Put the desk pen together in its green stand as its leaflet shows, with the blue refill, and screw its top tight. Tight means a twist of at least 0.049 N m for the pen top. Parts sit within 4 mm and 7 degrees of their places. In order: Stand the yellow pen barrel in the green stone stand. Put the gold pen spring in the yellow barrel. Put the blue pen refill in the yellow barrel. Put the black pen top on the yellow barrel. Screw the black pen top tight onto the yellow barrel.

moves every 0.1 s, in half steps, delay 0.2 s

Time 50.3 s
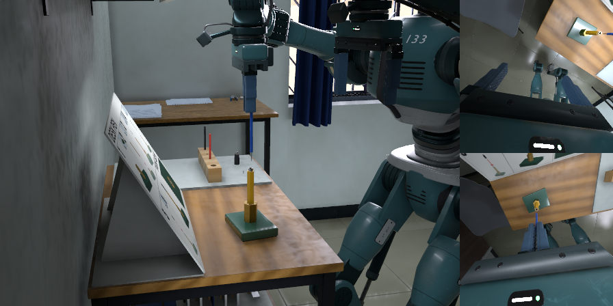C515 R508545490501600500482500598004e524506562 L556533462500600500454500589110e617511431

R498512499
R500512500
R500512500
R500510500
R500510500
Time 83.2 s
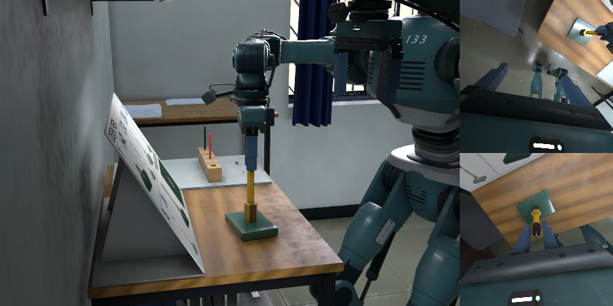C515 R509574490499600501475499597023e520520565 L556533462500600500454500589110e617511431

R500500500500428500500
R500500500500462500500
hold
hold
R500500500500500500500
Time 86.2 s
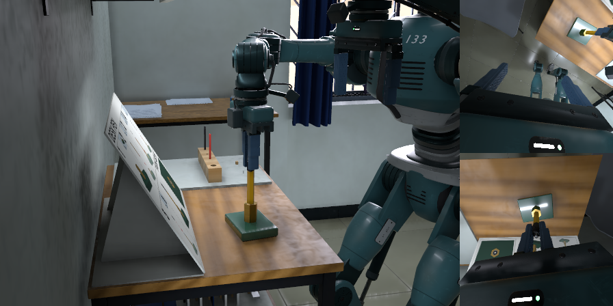C515 R509574490499600500518500402014e520519565 L556533462500600500454500589110e617511431

R500500500500612500500
R499500502500612500500
R500500500502612501500
R500500500502588501500
R500500500500544500500
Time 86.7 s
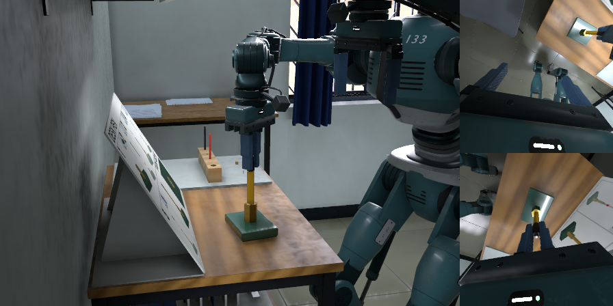C515 R509574490499600500424499435014e520519565 L556533462500600500454500589110e617511431

hold
hold
R500500500500498500514
R500500500500500500509
hold
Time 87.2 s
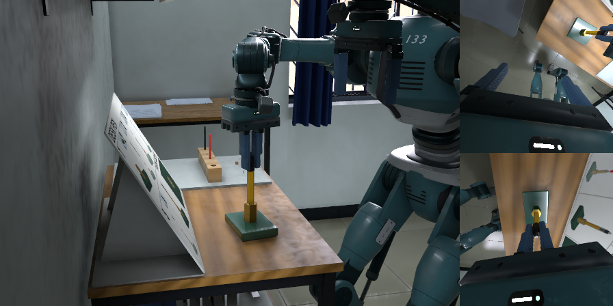C515 R509574490499600500413499450018e520519565 L556533462500600500454500589110e617511431

hold
R500500500500492500500
R500500500500454500500
R500500500500416500500
R500500500500398500500
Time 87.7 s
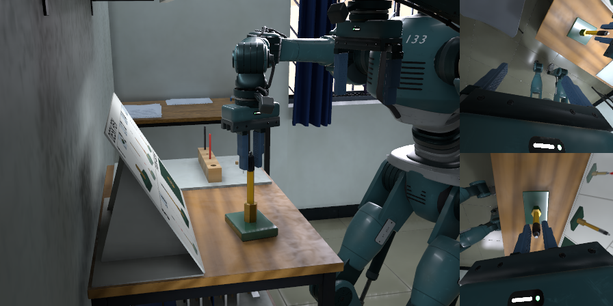C515 R509574490499600500421499439023e520519565 L556533462500600500454500589110e617511431

R500500500502394501500
R499502502502392501500
R500502500500392500500
R500500500500394500500
R500500500500394500500
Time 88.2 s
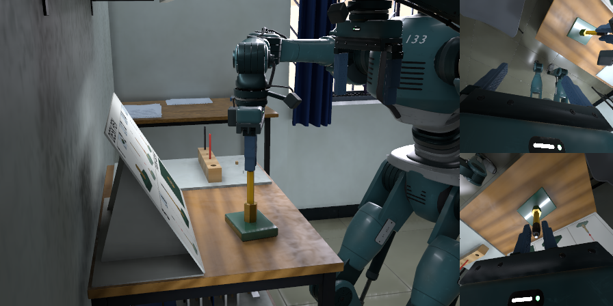C515 R509574490499600500507501400023e520519565 L556533462500600500454500589110e617511431

R500500500501392498500
R500500500501392498500
R501500498500394500500
R500500500500394500500
R499498502500394500500
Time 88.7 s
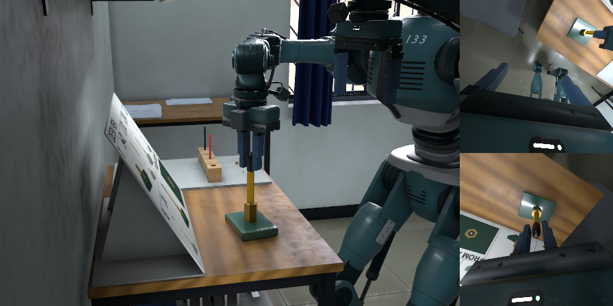C515 R509574490499600501587501451023e520520565 L556533462500600500454500589110e617511431

R500498500500394500500
R500500500500392500500
R500502500501392498500
R500500500501394498500
R500500500500394500500
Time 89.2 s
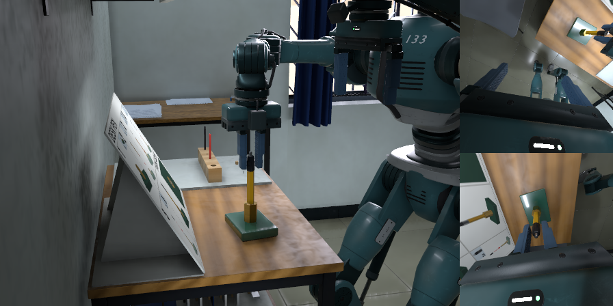C515 R509574490499600501588501547023e520520565 L556533462500600500454500589110e617511431

R500500500500394500500
R500500500500392500500
R500500500501392498500
R500500500501394498500
R500500500500394500500
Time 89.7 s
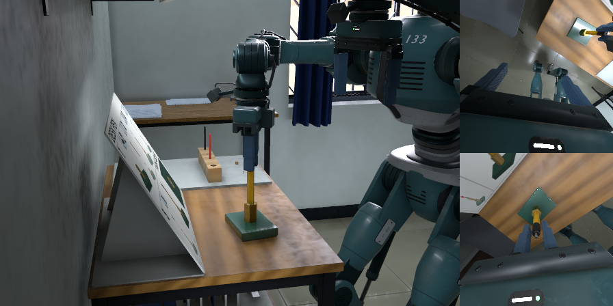C515 R509574490499600501508499600023e520521565 L556533462500600500454500589110e617511431

R500500500500400500500
R500500500500430500500
R500500500500464500500
R500500500500486500500
hold
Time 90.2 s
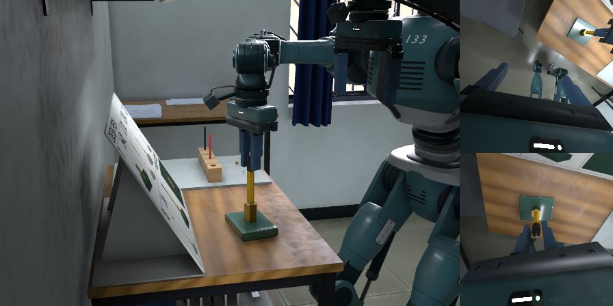C515 R509574490498600500440499580023e520521565 L556533462500600500454500589110e617511431

hold
R500500500500500500477
hold
hold
hold
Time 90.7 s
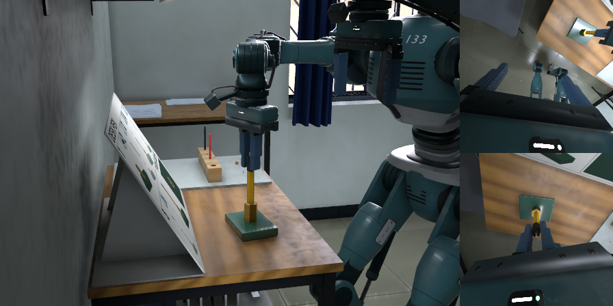C515 R509574490499600500438499579014e520521565 L556533462500600500454500589110e617511431

R500500500500508500500
R500500500500544500500
R500500500500582500500
R500500500500598500500
R500500500500602500500
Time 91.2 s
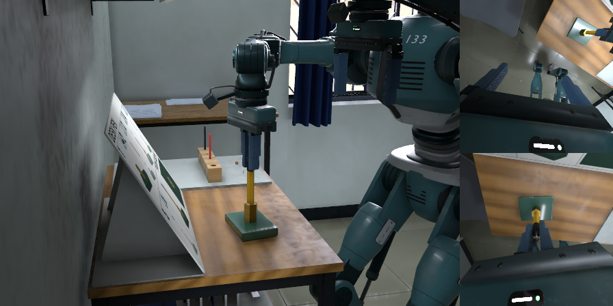C515 R509574490499600501466499594013e520521565 L556533462500600500454500589110e617511431

R500500500500604500500
R500500500500604500500
R500500500499604502500
R500500500499604502500
R500500500500604500500
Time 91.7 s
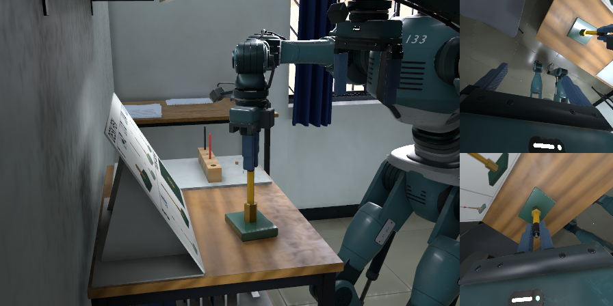C515 R509574490499600501558500582013e520520565 L556533462500600500454500589110e617511431

R500500500500602500500
R500500500499602502500
R500500500499604502500
R500500500500604500500
R500500500500604500500
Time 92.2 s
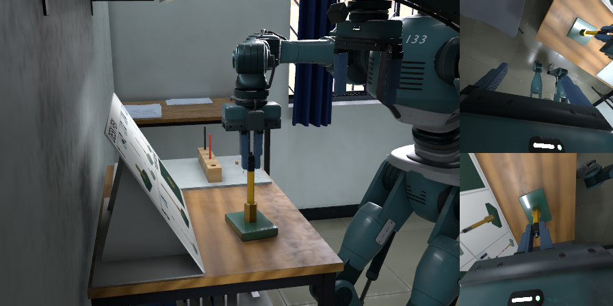C515 R509574490499600500600501499013e520520565 L556533462500600500454500589110e617511431

R500500500500604500500
R500500500500604500500
R500500500502604501500
R500500500502602501500
R500500500500602500500
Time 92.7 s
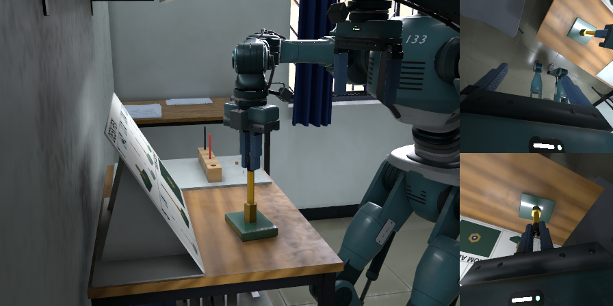C515 R509574490499600500556501417013e520520565 L556533462500600500454500589110e617511431

R499500502500604500500
R499500502500604500500
R500500500502600501500e503492497
R500500500502582501500
R500500500500564500500
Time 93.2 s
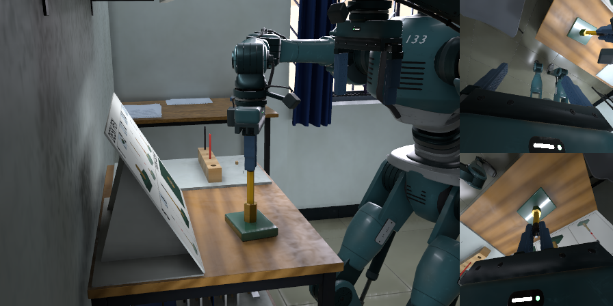C515 R509574490499600500465500406013e520519565 L556533462500600500454500589110e617511431

R500500500500556500500
R500500500500554500500
R500500500502554501500
R500500500500550500500
R500500500500532500500
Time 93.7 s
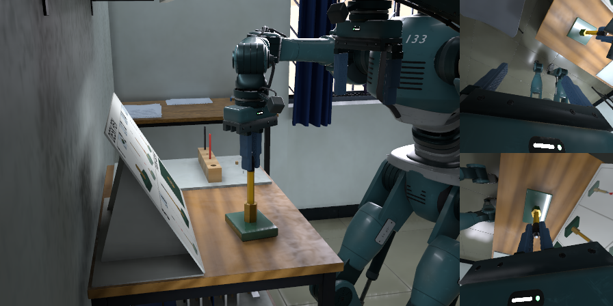C515 R509574490499600500421499438014e520518565 L556533462500600500454500589110e617511431

hold
hold
hold
hold
hold
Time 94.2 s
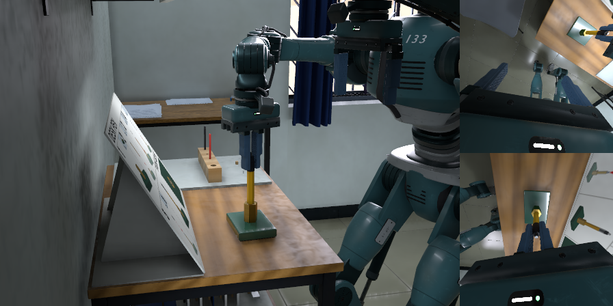C515 R509574490499600500414499449014e520518565 L556533462500600500454500589110e617511431

R500502500500502500500
R500502500500496500500
R500502500500478500500
R500502500500464500500
R500502500500460500500
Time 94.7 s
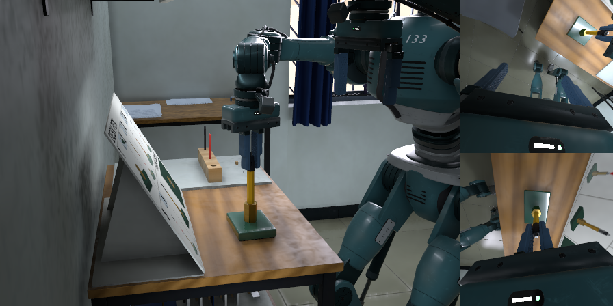C515 R509574490499600500417499444014e520518565 L556533462500600500454500589110e617511431

R500502500500466500500
R500500500500480500500
R500500500500492500515
hold
hold
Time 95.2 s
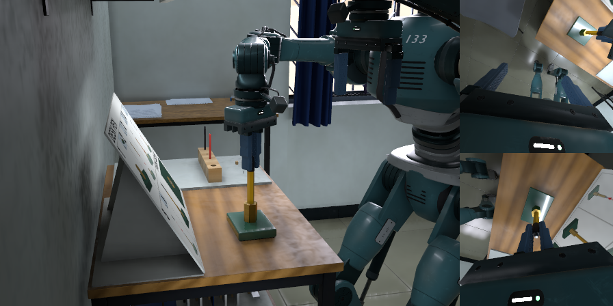C515 R509574490499600500433499425018e520518565 L556533462500600500454500589110e617511431

hold
R500492500500500500521
R500472500
R502452501
R506440508
